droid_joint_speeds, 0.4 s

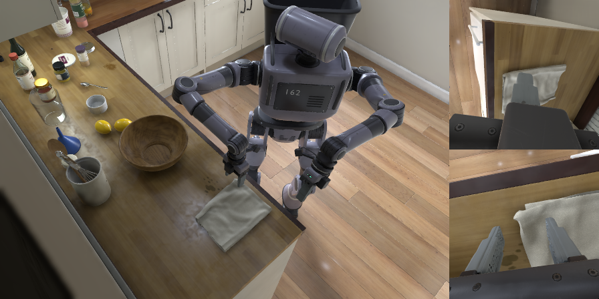R joints 109 49 -114 104 -81 77 -84, 442 -257 48, 1 0 -100, 70 72 0, 60. L joints 108 6 -101 61 -74 64 -83, 587 -28 174, 32 -33 -89, 59 -66 46, 0. Torso joints 388. Camera 1218 -272 1193, -62 -2 -78, -7 100 2

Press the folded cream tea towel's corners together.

[-0.12, -0.09, -0.02, -0.03, -0.08, -0.11, 0.07, 0.36, 0.00, 0.00, 0.00, 0.00, 0.00, 0.00, 0.00, 1.00, 0.000]
